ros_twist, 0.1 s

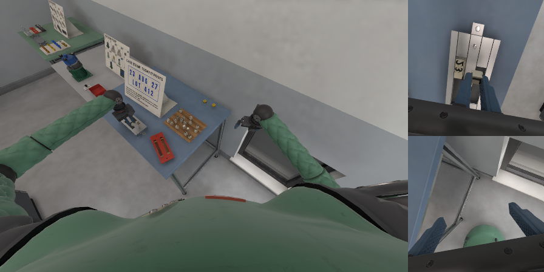R 583 -309 107, 28 8 -96, -18 -98 -13, 110. L 728 421 75, 0 0 -100, -67 75 0, 15. Base. Camera 129 -5 798, 52 -5 -85, -10 -99 0

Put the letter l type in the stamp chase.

right_twist: {linear: {x: 0.000, y: 0.000, z: 0.000}, angular: {x: 0.00, y: 0.00, z: 0.00}}
right_gripper: {position: 0.110}
left_twist: {linear: {x: -0.007, y: 0.027, z: -0.062}, angular: {x: 0.00, y: 0.00, z: 0.00}}
left_gripper: {position: 0.009}
cmd_vel: {linear: {x: 0.000, y: 0.000}, angular: {z: 0.00}}
